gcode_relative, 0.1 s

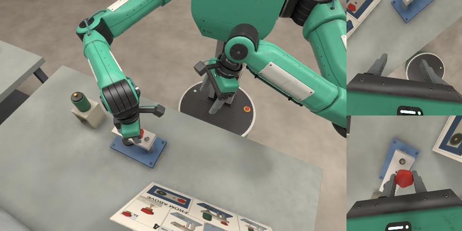R 668 -119 171, 0 0 -100, 81 58 0, 38. L 488 54 241, 20 -23 -95, -76 -65 0, 80. Base. Camera 867 151 776, -44 -27 -85, -45 89 -5

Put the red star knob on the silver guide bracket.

T1 G91 G1 X-4.5 Y6.6 Z-2.9 A0.0 B0.0 C0.0 S28.5
